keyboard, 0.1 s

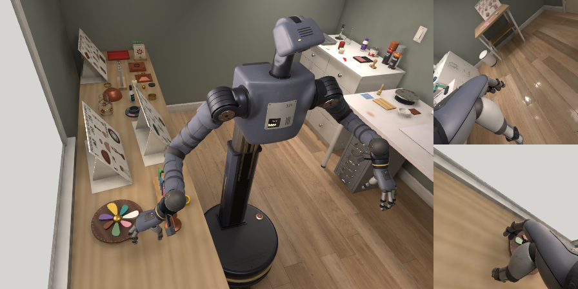R -184 977 581, -1 100 0, -99 -1 -14, 70, tips 15 4 124, 24 90 125, 7 89 125, -10 40 66, -21 39 59. L 738 918 782, 0 100 0, -32 0 95, 96, tips 15 12 123, 21 -106 124, 4 -106 125, -13 -107 122, -28 -104 102. Base. Camera 1890, 5 65 76, 100 -7 0

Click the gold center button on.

esc
